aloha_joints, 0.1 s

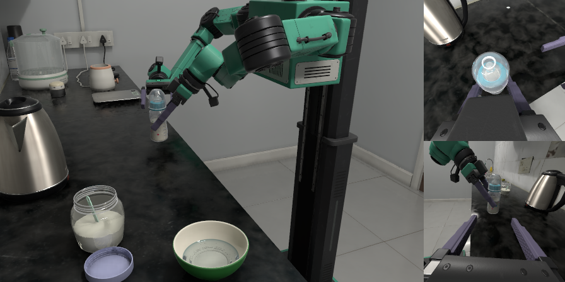R joints 73 88 -118 103 3 55 -134, 400 -192 104, 26 94 -23, 96 -27 0, 80. L joints 93 27 -118 130 31 -67 98, 435 -57 93, 59 -27 -77, -41 -91 0, 48. Torso joints 782. Camera 656 912 441, -34 -86 -38, -93 37 0
[1.629, 0.475, -2.052, 2.266, 0.549, -1.177, 1.707, 0.60, 1.275, 1.535, -2.067, 1.792, 0.049, 0.959, -2.347, 1.00, 0.782]

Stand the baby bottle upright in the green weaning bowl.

[1.656, 0.553, -2.039, 2.326, 0.575, -1.199, 1.693, 0.55, 1.275, 1.536, -2.067, 1.794, 0.047, 0.958, -2.346, 1.00, 0.781]
